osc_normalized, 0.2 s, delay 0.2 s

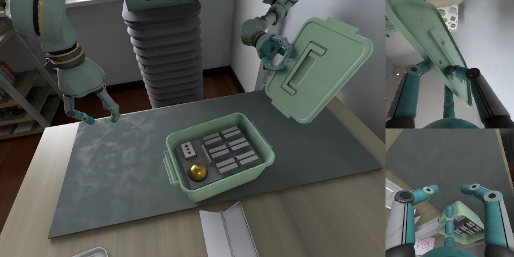R 616 -203 216, 0 0 -100, -40 92 0, 49, tips 0 -33 146, 28 16 146, -29 16 146. L 514 360 207, 99 15 2, -13 93 -36, 19, tips 0 -3 142, 20 -15 147, -20 -15 147. Base. Camera 1003 -15 554, -64 6 -76, 18 98 -7

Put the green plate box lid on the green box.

[0.000, 0.000, 0.000, 0.000, 0.000, 0.000, 0.30, 0.000, 0.000, 0.000, 0.000, 0.000, 0.000, 0.000, 0.000, 0.000, 0.025, -0.017, 0.017, -0.147, -0.030, 0.001, 0.72, 0.000, 0.000, 0.000, 0.000, 0.000, 0.000, 0.000, 0.000, 0.000, 0.000, 0.000, 0.000]
